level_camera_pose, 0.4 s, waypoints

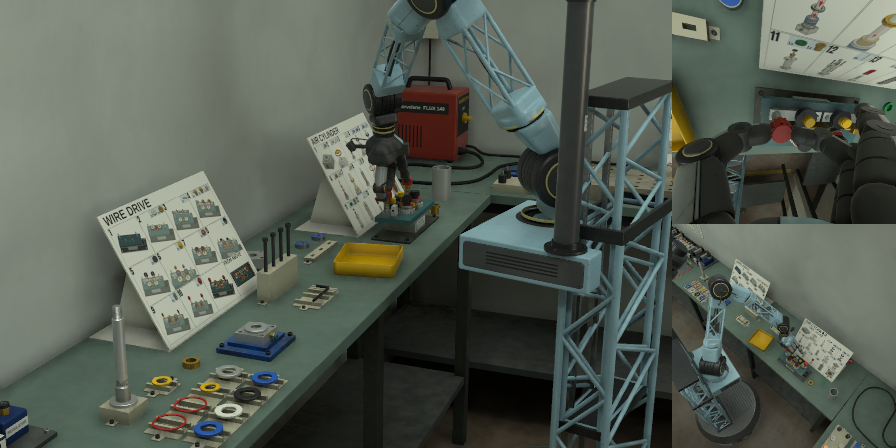R 133 687 2603, 6 98 20, 28 -21 94, 22, tips 0 -27 158, 30 100 175, 0 19 158, -30 105 172. Base. Camera 809, 0 28 96, 100 1 0
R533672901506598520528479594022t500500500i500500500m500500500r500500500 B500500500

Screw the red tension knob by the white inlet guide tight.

R534672901519598510586479546007t500510495m500491497r500503498
